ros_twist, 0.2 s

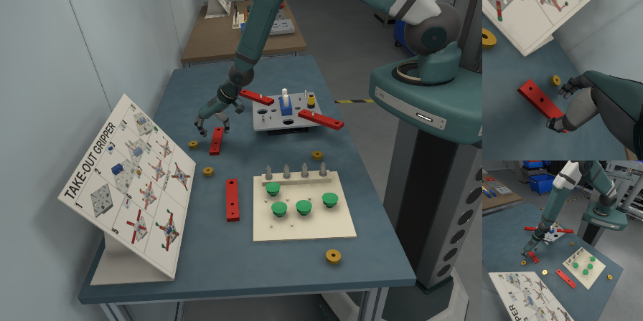R 491 -401 46, -10 -18 -98, 88 -47 0, 58, tips 15 10 124, 24 83 126, 6 84 125. Base. Camera 759 557 642, -27 -76 -59, -90 41 -11

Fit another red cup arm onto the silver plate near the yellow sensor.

twist: {linear: {x: 0.002, y: 0.004, z: -0.061}, angular: {x: 0.00, y: 0.00, z: 0.00}}
gripper: {position: 0.047}
thumb: {thumb_x: -0.001, thumb_y: 0.036, thumb_z: 0.000}
index: {index_x: 0.000, index_y: -0.021, index_z: 0.000}
middle: {middle_x: 0.000, middle_y: -0.026, middle_z: 0.000}
cmd_vel: {linear: {x: 0.000, y: 0.000}, angular: {z: 0.00}}
